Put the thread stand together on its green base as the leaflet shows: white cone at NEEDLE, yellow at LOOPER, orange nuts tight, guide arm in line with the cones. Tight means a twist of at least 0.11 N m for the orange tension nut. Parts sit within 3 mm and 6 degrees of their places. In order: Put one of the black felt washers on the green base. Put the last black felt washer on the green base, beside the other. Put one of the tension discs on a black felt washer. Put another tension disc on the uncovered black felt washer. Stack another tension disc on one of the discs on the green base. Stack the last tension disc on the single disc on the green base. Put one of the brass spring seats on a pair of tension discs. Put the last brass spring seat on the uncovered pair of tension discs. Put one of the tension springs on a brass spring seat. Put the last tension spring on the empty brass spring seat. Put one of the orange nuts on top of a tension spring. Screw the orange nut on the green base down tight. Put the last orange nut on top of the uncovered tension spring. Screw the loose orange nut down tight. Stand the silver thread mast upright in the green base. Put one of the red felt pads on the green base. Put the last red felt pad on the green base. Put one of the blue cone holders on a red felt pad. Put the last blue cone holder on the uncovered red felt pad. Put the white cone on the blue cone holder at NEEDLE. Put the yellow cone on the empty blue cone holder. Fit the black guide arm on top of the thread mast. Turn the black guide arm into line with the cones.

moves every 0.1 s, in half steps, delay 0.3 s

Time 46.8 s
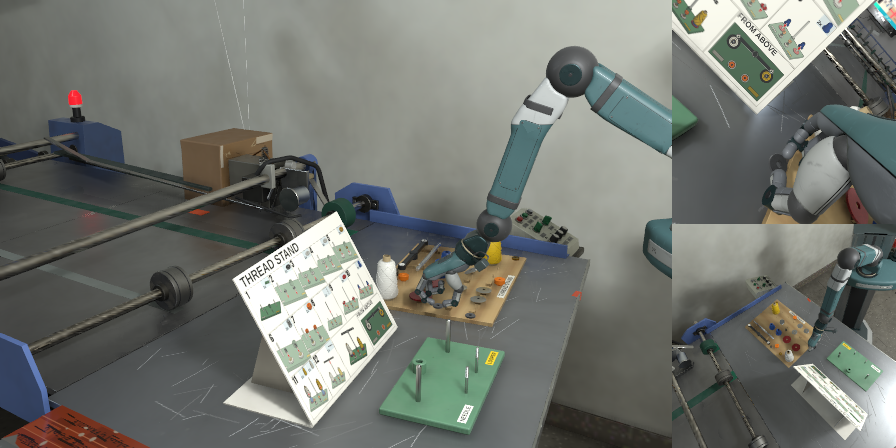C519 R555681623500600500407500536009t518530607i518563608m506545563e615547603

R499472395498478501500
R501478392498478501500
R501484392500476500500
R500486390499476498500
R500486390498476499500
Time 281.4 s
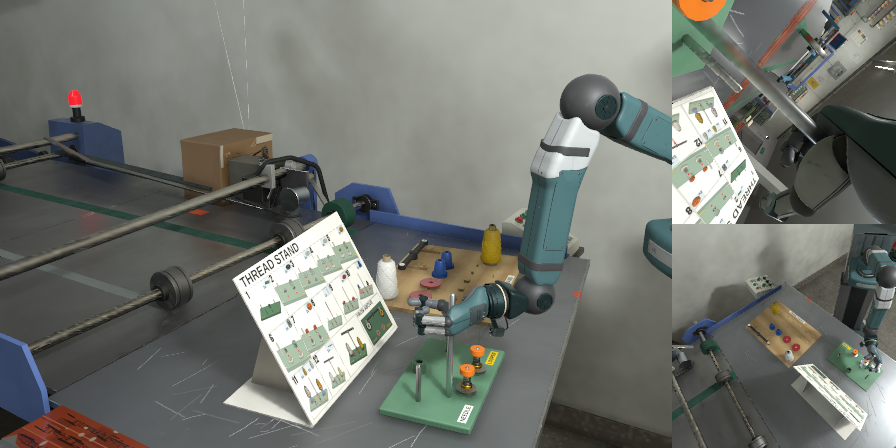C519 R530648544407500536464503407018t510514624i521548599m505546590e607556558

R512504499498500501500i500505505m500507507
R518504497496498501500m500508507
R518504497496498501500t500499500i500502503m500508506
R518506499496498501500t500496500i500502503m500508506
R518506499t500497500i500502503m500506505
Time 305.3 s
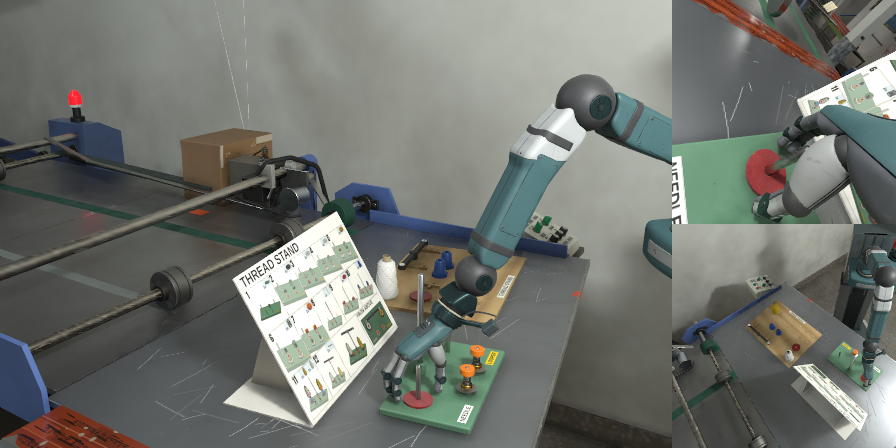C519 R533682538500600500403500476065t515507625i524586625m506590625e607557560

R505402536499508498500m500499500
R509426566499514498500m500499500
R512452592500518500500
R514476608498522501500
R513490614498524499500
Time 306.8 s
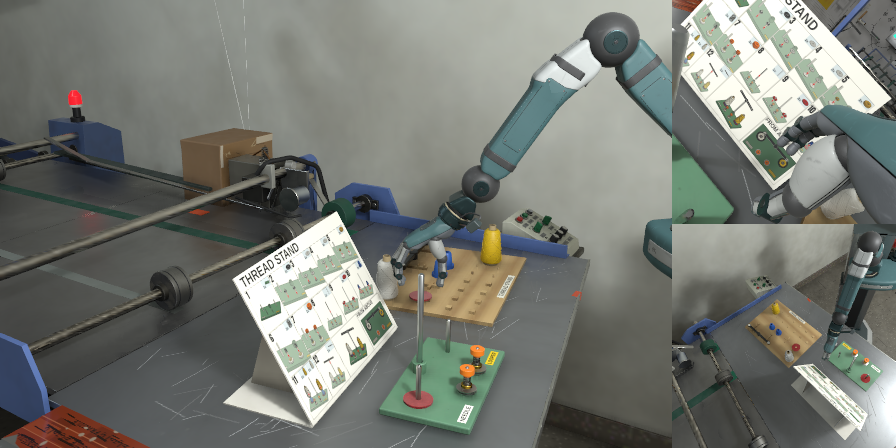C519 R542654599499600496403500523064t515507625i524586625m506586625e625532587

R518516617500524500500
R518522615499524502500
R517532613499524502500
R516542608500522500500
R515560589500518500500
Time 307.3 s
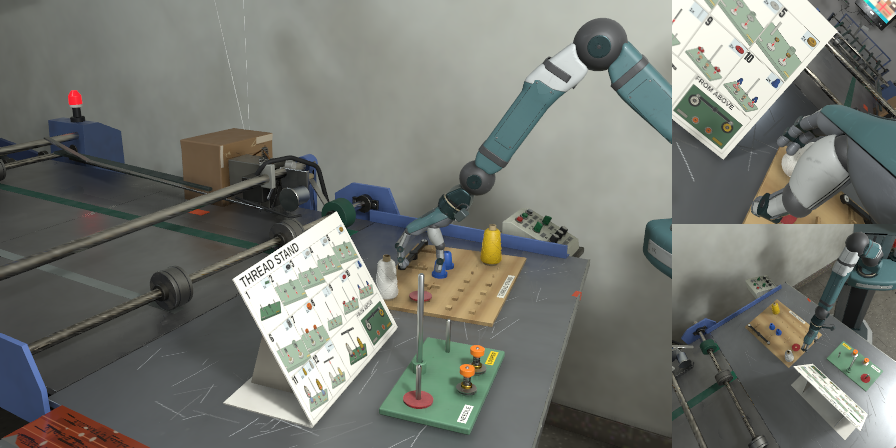C519 R545658629498600495410500544064t515507625i524586625m506586625e625535600

R512574569501512502500
R508574539501508502500
R505564517
R503538503
hold
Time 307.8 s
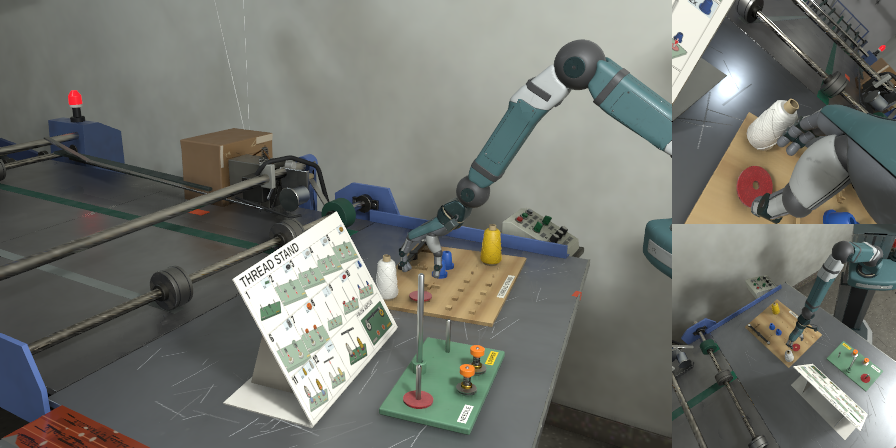C519 R548672651496600495419500558064t515507625i524586625m506586625e620546613

R500500500
hold
R501502502
R499518502
R499534504
R499540502
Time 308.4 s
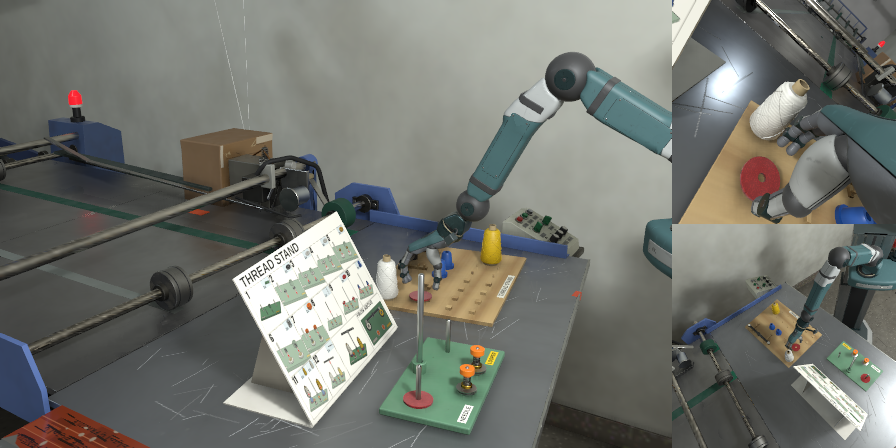C519 R549679652496600495419500559064t515507625i524586625m506586625e617553616

R501532502
R502518499
R500506500
hold
hold
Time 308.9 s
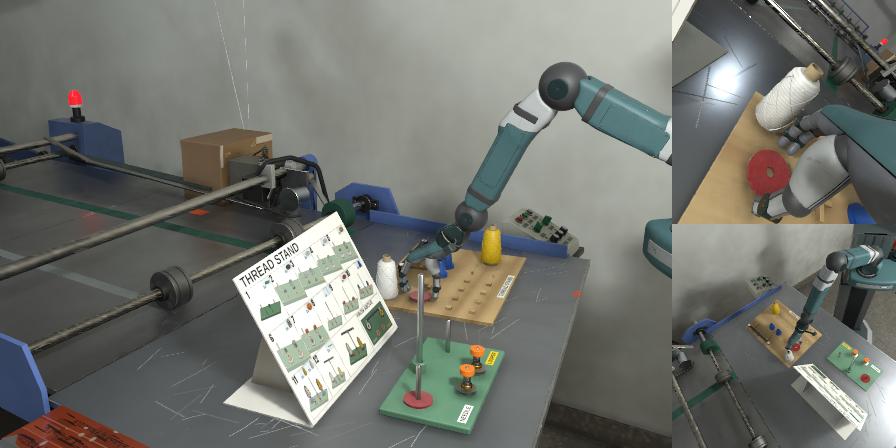C519 R548686653496600495419500559064t515507625i524586625m506586625e615558618

Rt500503500i500495500m500495500
hold
Ri500495500m500495500
Rt500503500i500495500m500495500
Rt500503500i500495500m500495500
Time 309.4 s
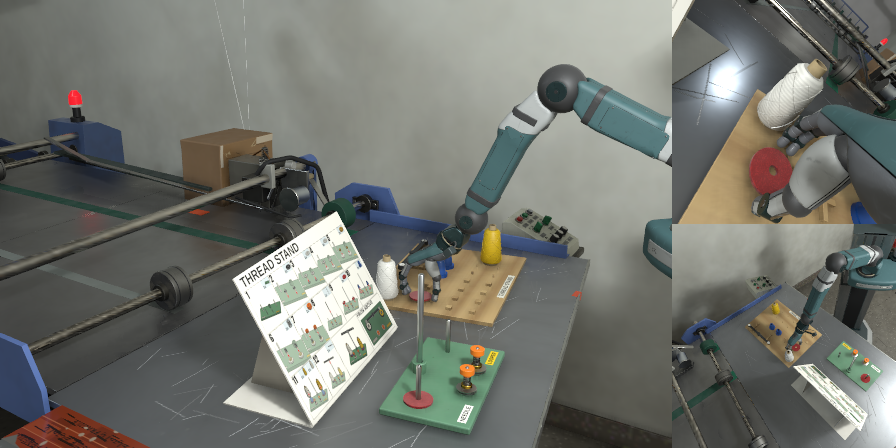C519 R548687653496600495419500559061t515508625i524584625m506584625e614559618

Rt500503500i500495500m500495500
Rt500499500i500499500m500495500
Rm500495500
Rt500500499i500499500m500499500
Rt500506499i499497499m500499499
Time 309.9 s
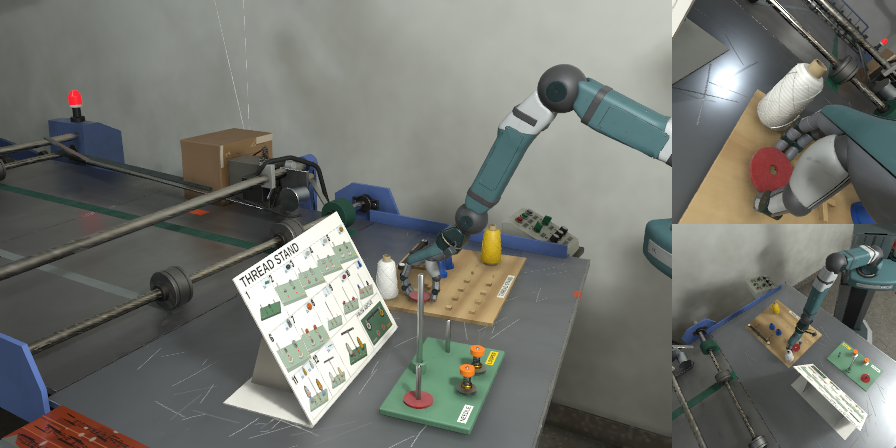C519 R548687653496600495419500559051t515511625i524578625m506577625e614559618

Rt500511499i499495499m500498499
Rt500512499i499495499m500496498
Rm500496499
R501496498t501511499i500493500m500494499
R502476491500498500500
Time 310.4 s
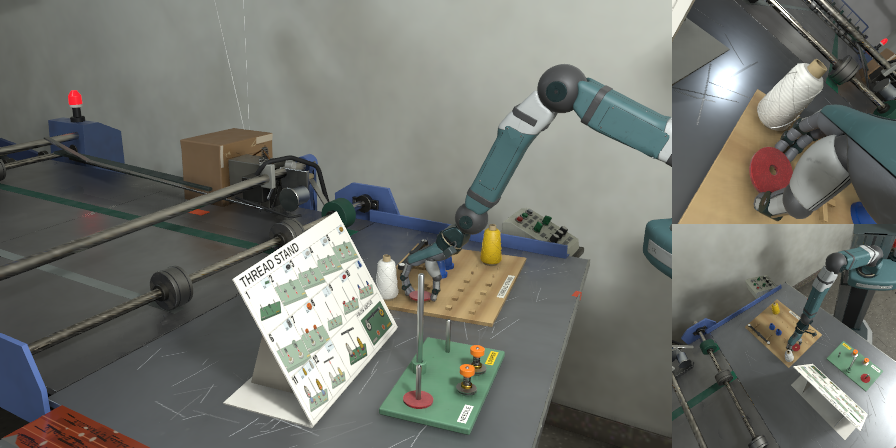C519 R548687653496600495419500559049t515511624i524577625m506575625e614559618

R501454481500496500500
R503446450500492500500
R506452420500486500500
R507462399500482500500
R507468393499482498500
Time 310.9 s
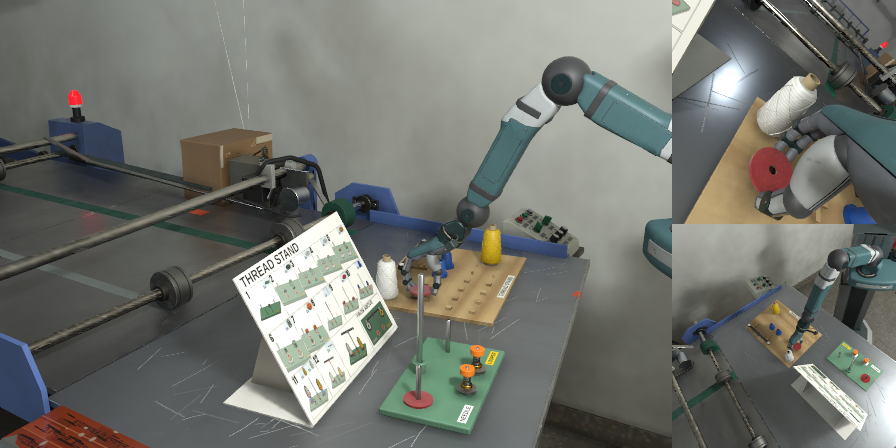C519 R549681650496600495418500558048t515512624i524576626m506574625e616555616

R506472389499480498500
R506472389499480498500
R506472387498480501500
R506472387498478501500
R505472385499476498500
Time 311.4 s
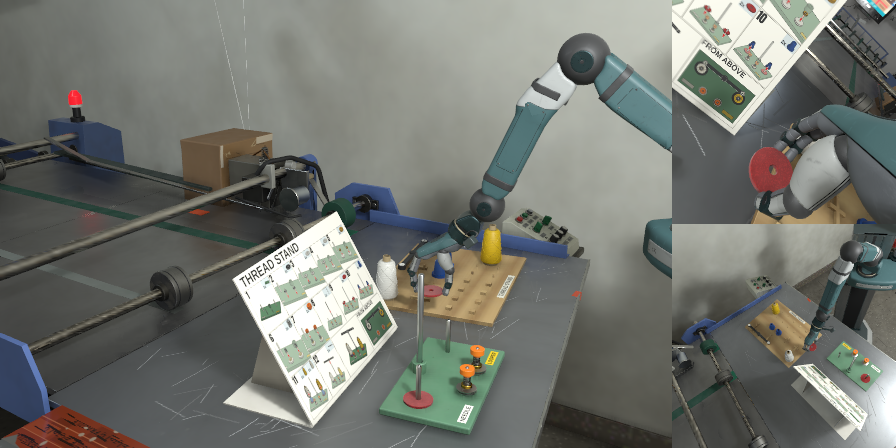C519 R551671624497600495410500543048t515512624i524576626m506574625e619543603

R506472387499476498500
R505478391498478501500
R505490401498480501500
R504510429498486499500
R501526458499492498500
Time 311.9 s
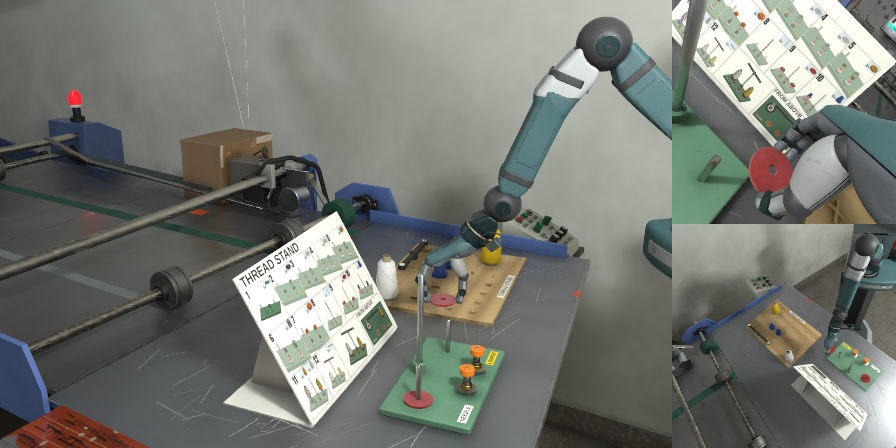C519 R553664596499600495403500525048t515512624i524576626m506574625e623534590

R499522482500496500500t502512500
hold
hold
R501500498
hold
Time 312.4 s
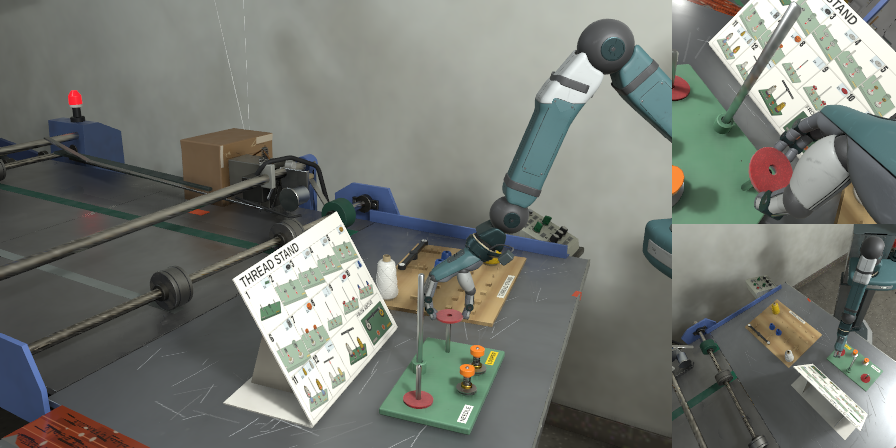C519 R554667584499600494401500515048t515512624i524576626m506574625e621535583

hold
R499500502
R497502505500502500500
R497504505
R499506502
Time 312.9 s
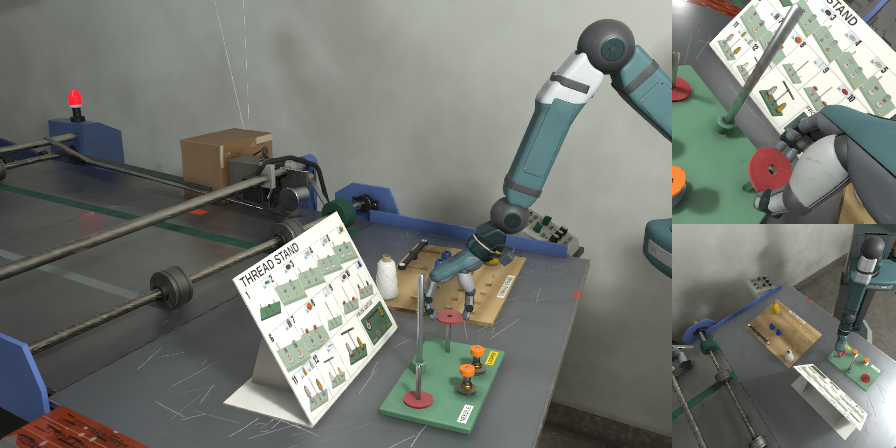C519 R554667583499600494401500515048t516512625i524576626m506574625e621535583

R498508501
R500508500
R500506500
hold
hold
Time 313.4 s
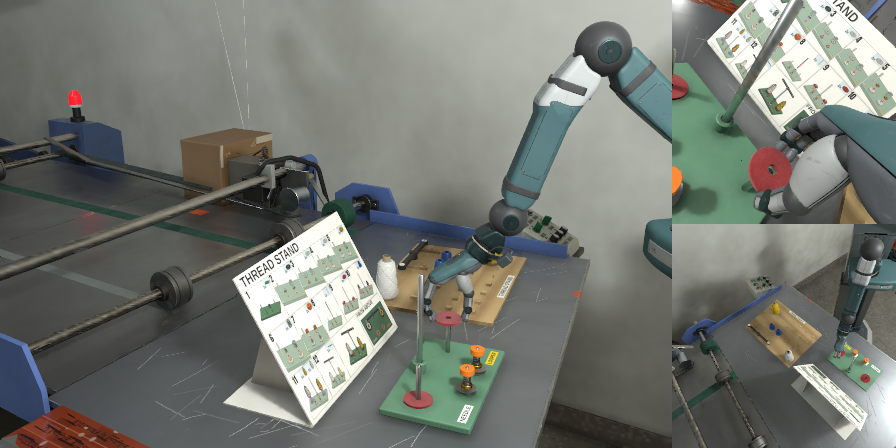C519 R554668584499600494401500516048t516512625i524576626m506574625e620536583

hold
R500516500
R500532500
R500542500
R500544500
R500544500
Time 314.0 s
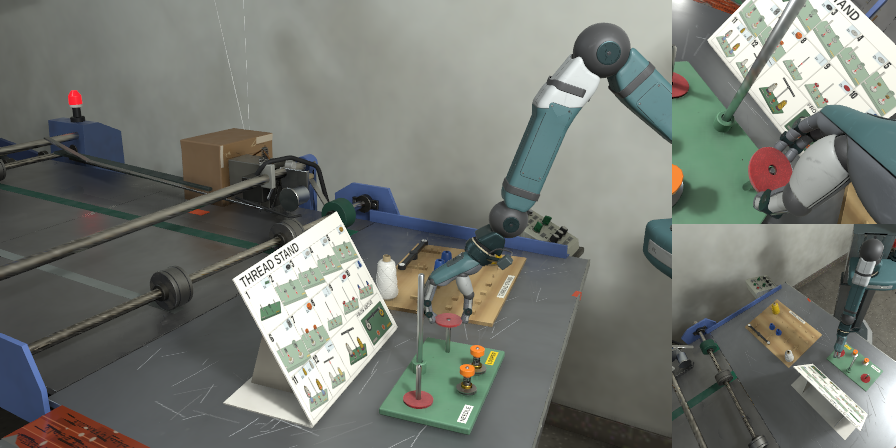C519 R554670584499600494401500516048t516512625i524576626m506574625e619537583

R500544500
R500538500
R501532502
R500518500
R500506500
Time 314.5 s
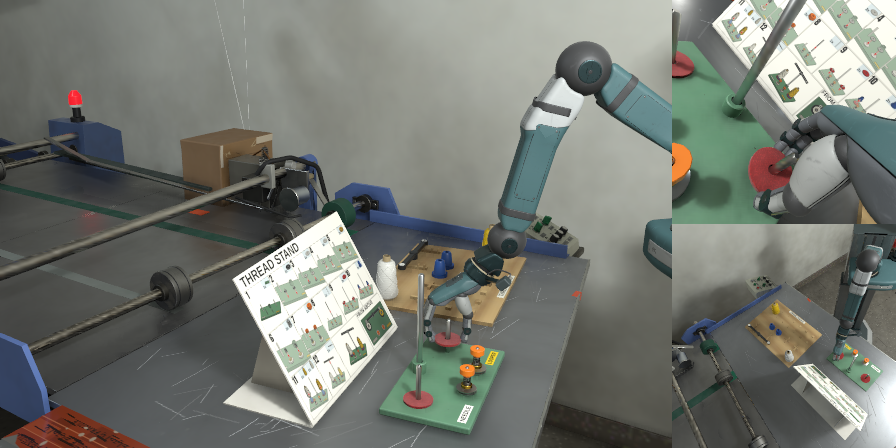C519 R554681584499600494401500516048t516512625i524576626m506574625e612546584

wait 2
Rt500509499i499495499m500497499
Rt500503500i500498500m500499500
Rt500499500i500501500m500501500
Rt500497500i500504500m500503500
Rt500495500i500506500m500506500
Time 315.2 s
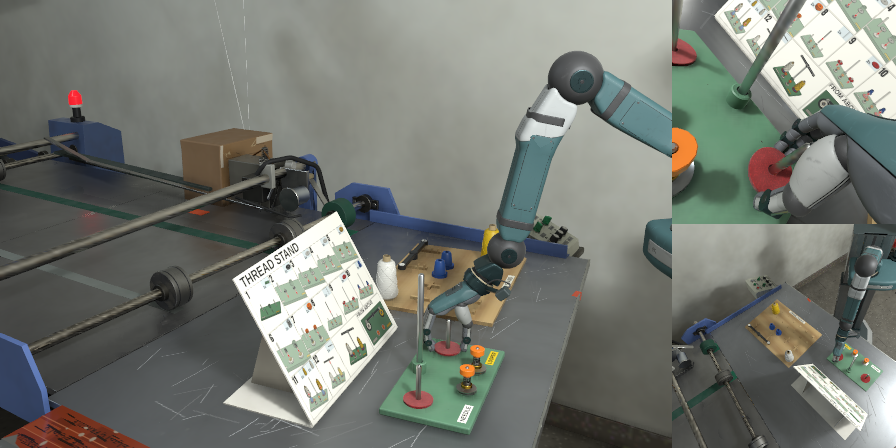C519 R554685584499600494401500516048t516511625i524576626m506574625e609549584

Rt500493500i500510500m500513500
Rt500497500i500507500m500514500
Rt500501500m500512500
R501496502m500508500
R502476514500504500500m500504500
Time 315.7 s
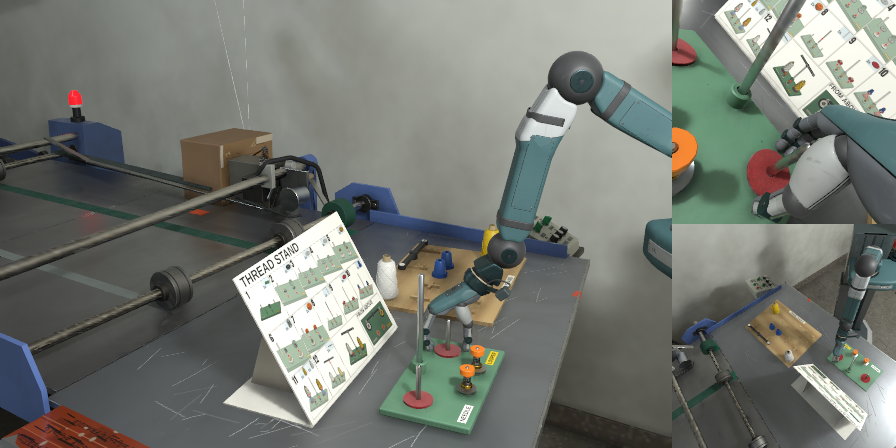C519 R554685584499600494401500516060t516506625i524582626m506579625e609549584

R503456534500508500500t499502500m500498501
R508458568502514499500m500495501
R513474596502518499500m500495500
R513486612502522499500i500499500m500497500
R514490616502524499500
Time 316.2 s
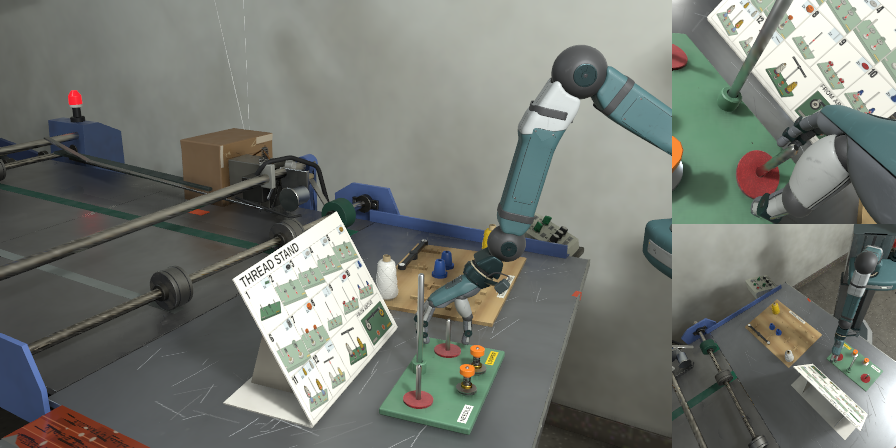C519 R554681587499600494402500519067t516507625i524586626m506592625e612545586

R516492618502524499500m500499500
R517492620502522499500
R515492622504522499500
R515492622504522499500
R517492620501520498500
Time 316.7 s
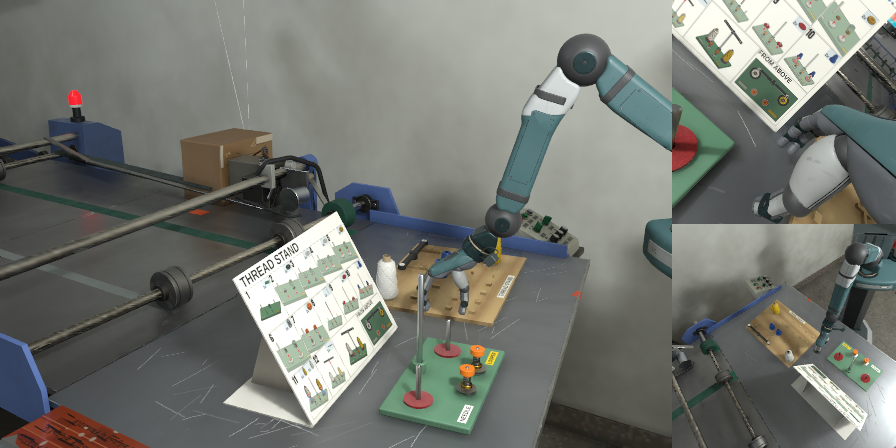C519 R557676614498600495407500537063t515508625i524586626m506586625e617542599

R517492620501520498500
R517492620502520499500
R517492620504518499500
R517490620504516499500
R518492617502516499500
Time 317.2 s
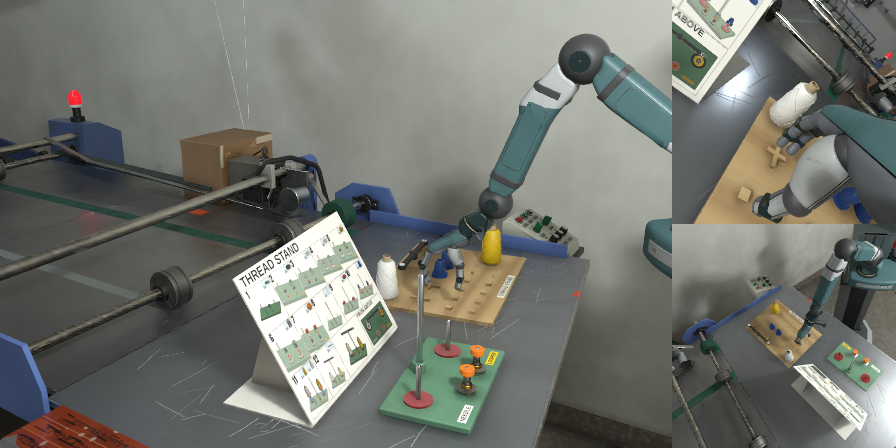C519 R560674644499600497416501554063t515508625i524586626m506586625e622544612

R518492615502516499500
R516492609502514499500
R514492593502512499500
R512494571502508499500
R509496541502504499500
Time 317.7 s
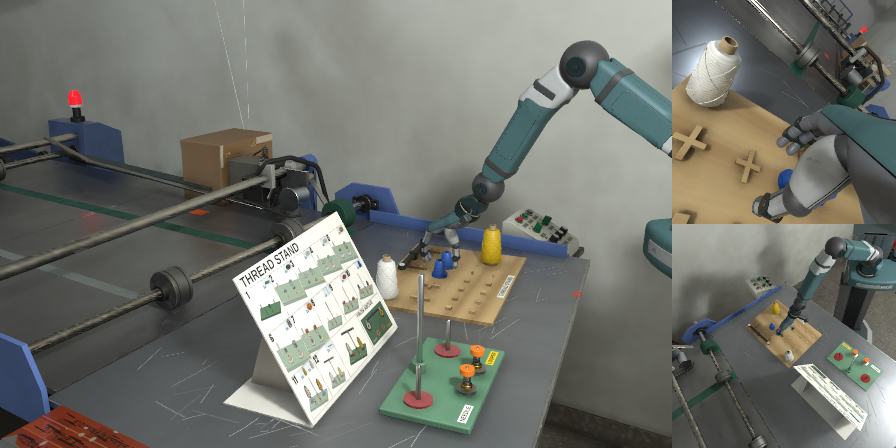C519 R564672674500600499426500567063t515508625i524586626m506586625e627548624

hold
hold
hold
R500520500t500509500i500491500m500495500
R500540500
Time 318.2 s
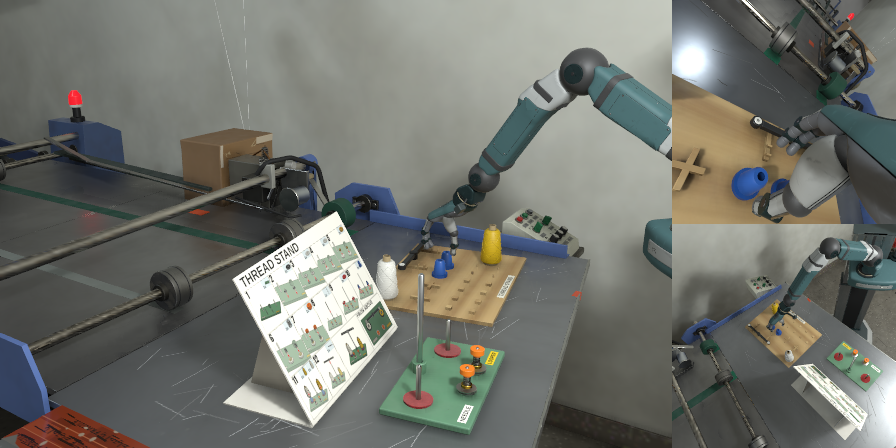C519 R566671689500600500430500571063t515508625i524586626m506586625e629552630

R500552500i500496500m500495500
R498552501t500502500i500497500m500495500
R500544500t500502500m500495500
R500532500t501505499i499495499m500498499
R500518500t500500499i500499500m500499500
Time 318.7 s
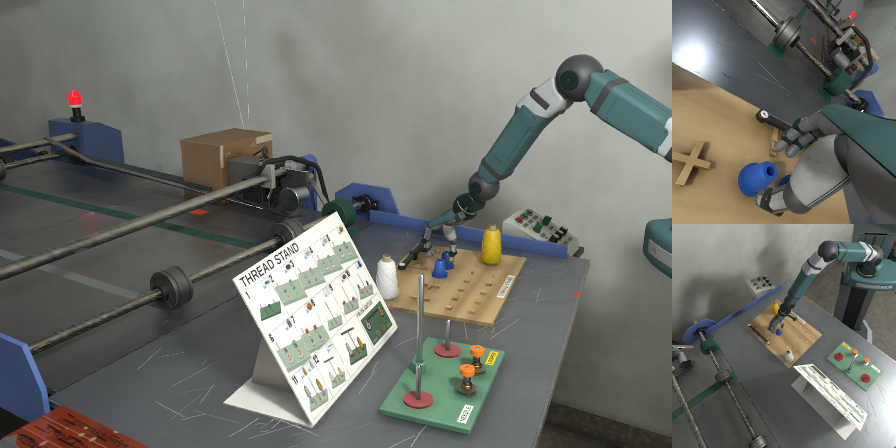C519 R566678689500600500430500571049t515516625i524578626m506581625e627556632

Rt500500499m500499500
Rt500498500
hold
Rt500504500i500494499m500495500
Rt500505500
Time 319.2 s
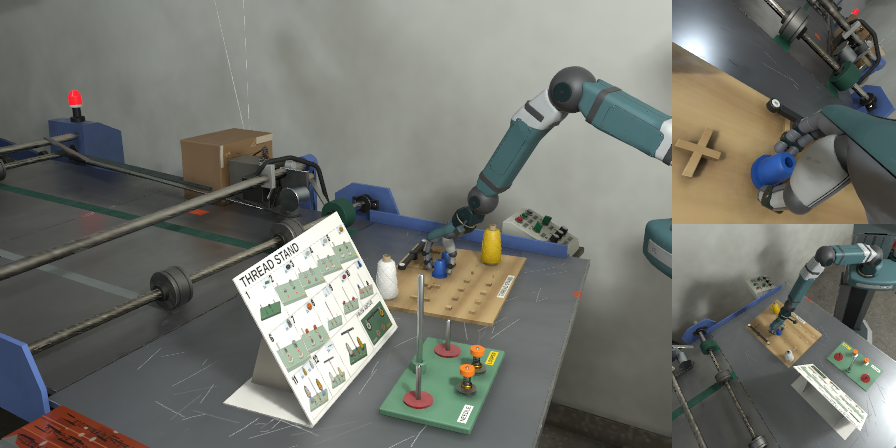C519 R566685689500600500430500571044t515518624i524576626m506578625e625562634

Ri500494500m500495500
Rt500504500i500496500m500495500
Rt500503500i500496500m500495500
Rt500503500i500495500m500495500
Rt500504500i500495500m500495500
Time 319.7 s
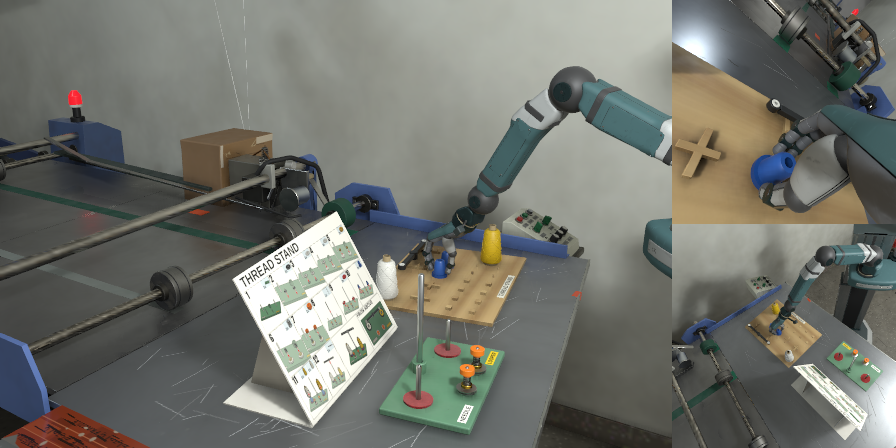C519 R566685689500600500430500571034t515521624i524570625m506572625e625562634

Rt500504500i500496500m500495500
Rt500499500i499500500m500495500
Rm500495500
Rm500495500
Rt500506499i500497499m500500499
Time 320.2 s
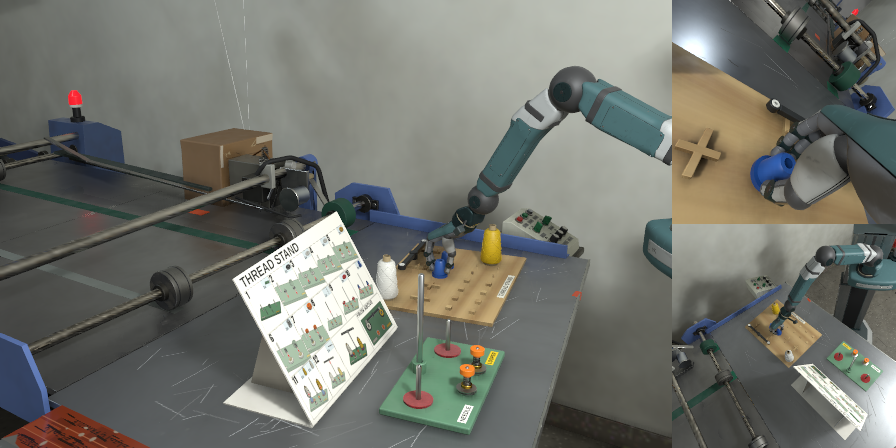C519 R566685689500600500430500571025t515525624i524565626m506564625e625562634

Rt500510498i500495499m500499498
Rt500506500i500497500m500500499
Rt501505499i500497499m500498499
Rt501505499i499496499m500497499
Rt501506499i499495499
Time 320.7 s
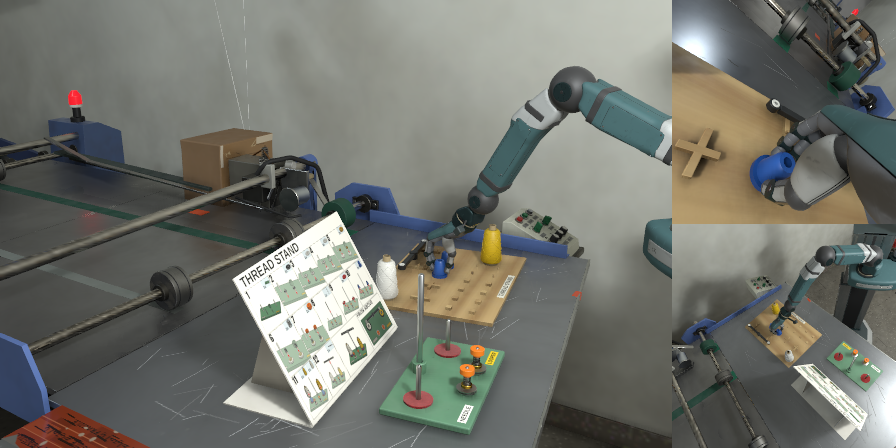C519 R566685689500600500430500571022t515526624i524565625m506562625e625562634

Rt501507499
hold
Rt501508498
Ri499495498
hold
R500496500t501508498i499494498m500497499
R500472500
R499444496
R497420480500498500500t502509498
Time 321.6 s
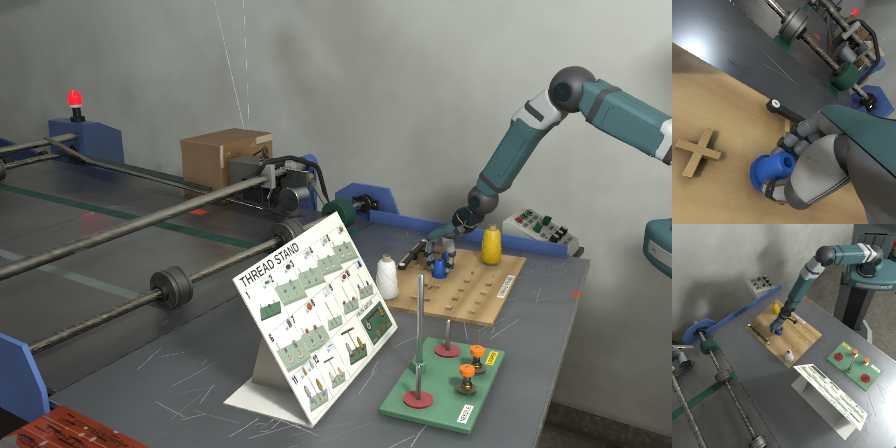C519 R566685689500600500430500571022t515526624i524564625m506561624e625562634

R491412459500494500500
R485416436500490500500t502510498
R483430418499486498500
R479442404499484498500t501510498
R476450399499482498500i499493498
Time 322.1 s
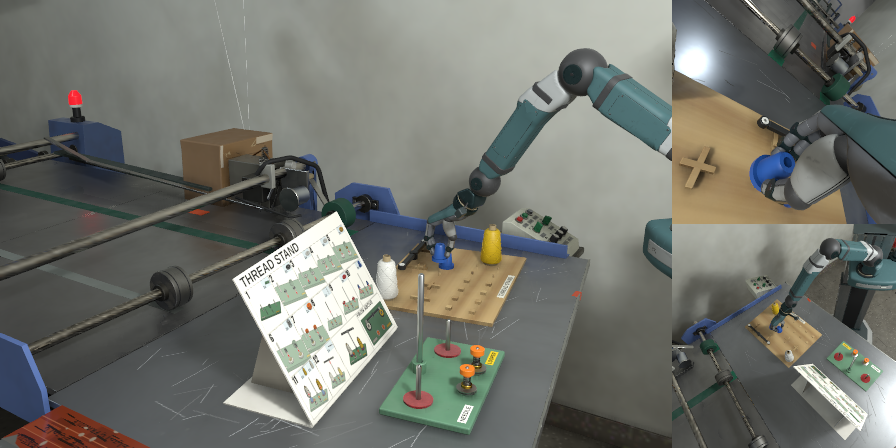C519 R565670685499600500429499570021t515526624i524564625m506561624e629550628

R475456395498482501500
R474462391498482501500
R473466389498480501500
R473466387499478498500
R473466387499478498500
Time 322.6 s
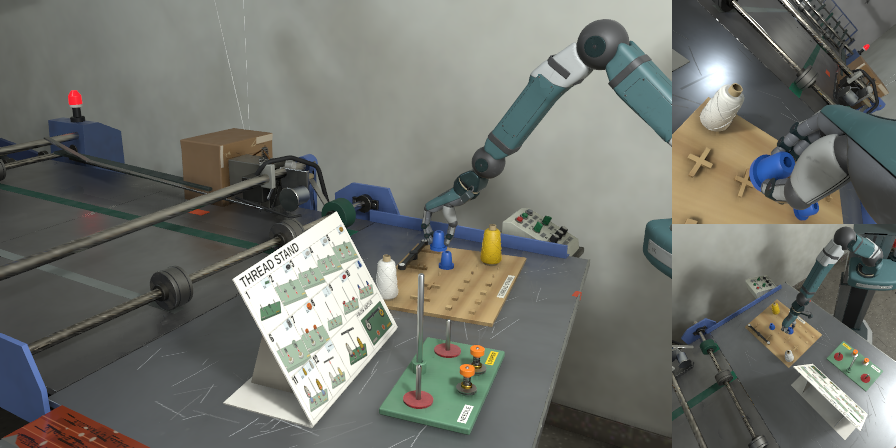C519 R560655662500600501419500559021t515526624i524564625m506561624e632536614

R473468387500478500500
R473468387498478501500
R473468387498478499500
R473468387499476498500
R475468387500476500500
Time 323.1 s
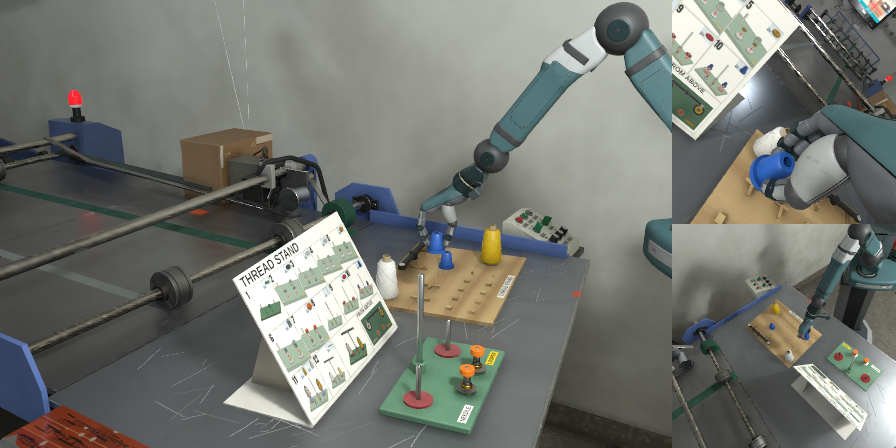C519 R554646634500600501410500543021t515526624i524564625m506561624e635528600

R474468385498476501500
R474466385498478501500
R473466387498476501500
R475468387500476500500
R475468387500476500500
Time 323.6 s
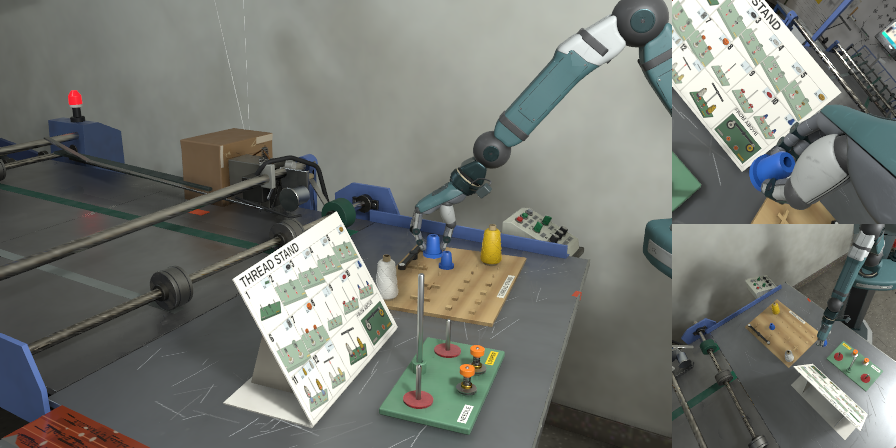C519 R548638606500600501403500523021t515526624i524564625m506561624e638523588

R475466387498478501500
R474468385498478501500
R476470384498478501500
R476474384500478500500
R476480384500478500500m500498500
